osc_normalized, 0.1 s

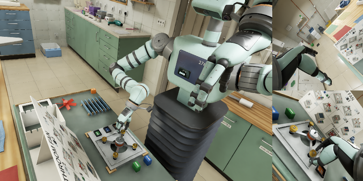R 363 -109 905, 0 0 -100, 100 7 0, 17, tips 13 18 105, 13 60 105, 5 36 63. L 511 267 1368, 0 0 -100, -100 0 0, 81, tips 13 10 103, 18 -89 104, 3 -90 105. Base. Camera 797 367 1512, -62 -60 -51, -75 65 14

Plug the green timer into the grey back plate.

[0.007, 0.009, 0.065, -0.002, 0.000, 0.060, 0.57, 0.000, 0.000, 0.000, 0.000, 0.000, 0.000, 0.000, 0.000, 0.000, 0.000, 0.000, 0.000, 0.000, 0.000, 0.000, -1.00, 0.000, 0.000, 0.000, 0.000, 0.000, 0.000, 0.000, 0.000, 0.000, 0.000, 0.000, 0.000]
